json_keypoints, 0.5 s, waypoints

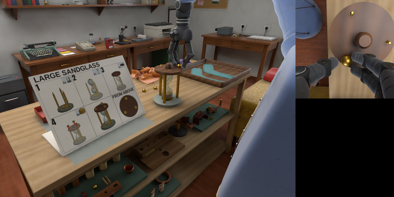R 595 -228 220, -1 0 -100, 100 -7 -1, 25, tips 0 -24 176, 15 23 178, -15 23 178. Base. Camera 25 578 493, 63 -64 -44, -71 -70 -1
{"arm": {"points": [596.1, -228.1, 339.9, 573.1, -226.5, 220.1, 617.9, -229.5, 219.8], "thumb": [0.0, -24.4, 176.2], "index": [15.2, 22.6, 177.5], "middle": [-15.2, 23.2, 177.9]}, "base": [0.0, 0.0, 0.000]}

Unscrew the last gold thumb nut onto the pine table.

{"arm": {"points": [595.3, -227.6, 334.8, 572.5, -226.1, 214.9, 617.1, -228.8, 214.7], "thumb": [0.0, -25.0, 176.2], "index": [15.2, 22.5, 177.6], "middle": [-15.2, 22.7, 177.5]}, "base": [0.0, 0.1, 0.000]}
